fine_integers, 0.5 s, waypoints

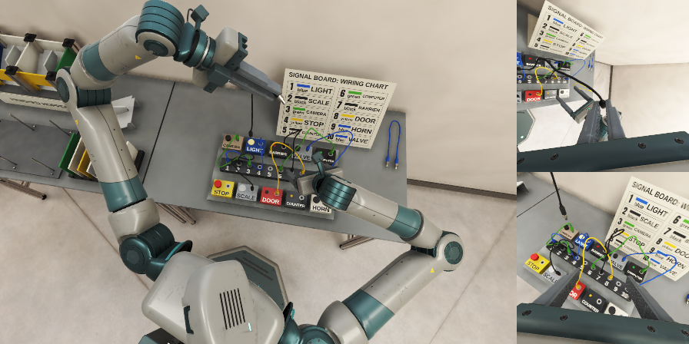R 522 -16 263, 41 41 -82, 71 -71 0, 100. L 509 117 614, 35 -69 -64, 41 -50 77, 13. Base. Camera 150 -53 1157, 30 17 -94, 50 -87 0
52228,-1593,26275,-25798,-10736,-8157,9995,50886,11689,61387,21602,6838,1819,1256,0,0,0

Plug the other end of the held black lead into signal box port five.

51602,1965,25630,-25741,-10841,-8123,9994,50861,5134,61083,21501,4221,2729,0,-1,-2,-3
